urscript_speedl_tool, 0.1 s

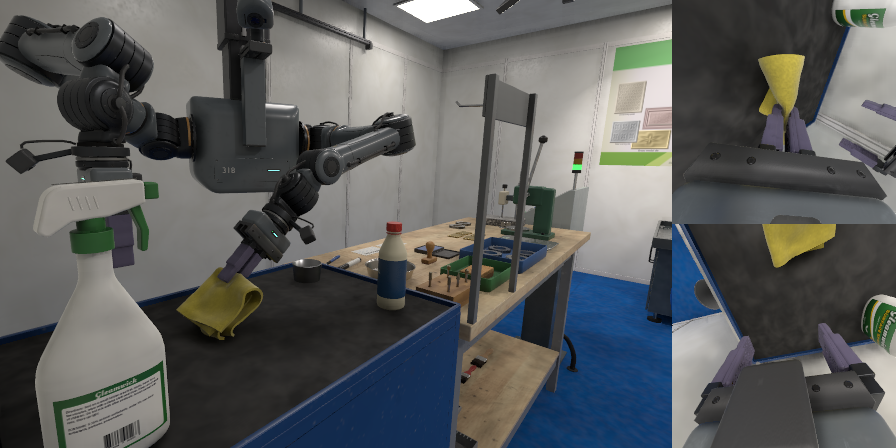R -331 141 521, 0 100 0, 70 0 -71, 94. L -185 213 616, -52 68 -52, -47 -74 -48, 10. Base. Camera 1254, 0 18 98, 100 -2 0

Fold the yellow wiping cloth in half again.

speedl(in_tool([0.000, 0.000, 0.000, 0.00, 0.00, 0.00]), a=5) # right
rq_move(1) # right
speedl(in_tool([0.000, -0.064, -0.034, -0.07, -0.05, 0.05]), a=5) # left
rq_move(236) # left
set_base([0.000, 0.000, 0.00])
